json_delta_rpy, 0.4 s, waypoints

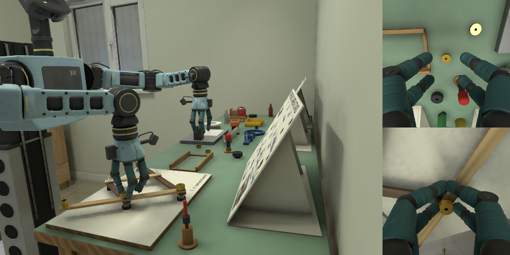R 443 -239 44, 0 0 -100, 83 -56 0, 0, tips 19 -5 130, 19 6 130, -19 16 131, -19 -17 131. L 536 260 92, -1 0 -100, 21 98 0, 36, tips 19 26 131, 19 -26 131, -19 -26 131, -19 26 131. Base. Camera 743 -838 326, -22 96 -20, 98 21 -5

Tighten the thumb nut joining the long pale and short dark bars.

{"right": {"position": {"x": 5.1, "y": -5.0, "z": 0.6}, "rotation": {"roll": -0.3, "pitch": 0.1, "yaw": -21.0}, "thumb": {"thumb_x": 0.0, "thumb_y": 9.9, "thumb_z": -5.1}, "index": {"index_x": 0.0, "index_y": -16.0, "index_z": -8.4}, "middle": {"middle_x": 0.0, "middle_y": -18.1, "middle_z": -7.8}, "ring": {"ring_x": 0.0, "ring_y": 18.9, "ring_z": -7.8}}, "left": {"position": {"x": -0.4, "y": -0.4, "z": -0.1}, "rotation": {"roll": 0.0, "pitch": -0.3, "yaw": -0.1}, "thumb": {"thumb_x": 0.0, "thumb_y": -0.1, "thumb_z": 0.0}, "index": {"index_x": 0.0, "index_y": 0.6, "index_z": -0.3}, "middle": {"middle_x": 0.0, "middle_y": 0.2, "middle_z": 0.0}, "ring": {"ring_x": 0.0, "ring_y": 1.4, "ring_z": -0.2}}, "base": {"forward": 0.2, "left": -0.1, "turn_left": 0.0}}
